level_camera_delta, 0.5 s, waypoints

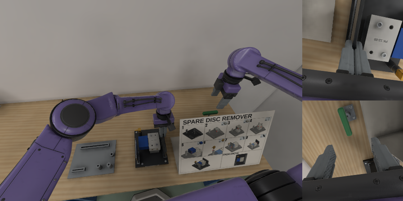R 310 443 385, -1 100 1, -1 1 -100, 68. L 60 607 295, 3 97 -26, -99 0 -12, 5. Base. Camera 704, 0 76 65, 100 0 0

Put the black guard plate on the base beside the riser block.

R500500500 L500504499500500500495 B500500500
